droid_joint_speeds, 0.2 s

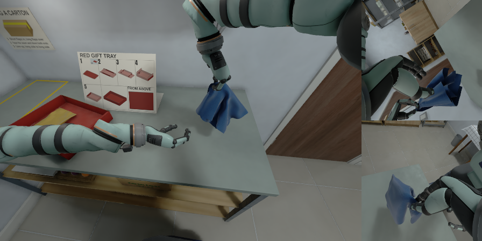R joints 137 20 -123 53 -81 121 -26, 570 -43 1067, 42 -1 -91, -79 -50 -36, 0, tips 16 27 105, 17 41 105, 2 38 105. L joints 62 75 -61 136 46 -13 -40, 450 62 973, 83 -47 -32, 49 87 0, 31, tips 13 -17 105, 18 -61 106, 4 -61 105. Torso joints 193. Base. Head 8 36. Camera 179 14 1312, 67 11 -73, 14 -99 -2

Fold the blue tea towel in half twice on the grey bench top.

[0.02, -0.01, -0.08, 0.01, 0.10, -0.05, 0.00, 1.00, 0.000, 0.000, 0.000, 0.000, 0.000, 0.000, 0.000, 0.000, 0.000, -0.02, -0.03, 0.02, 0.00, -0.02, -0.03, 0.01, 0.61, 0.000, 0.000, 0.000, 0.000, 0.000, 0.000, 0.000, 0.000, 0.000, 0.001, 0.000, 0.000, 0.00, 0.00, 0.00]
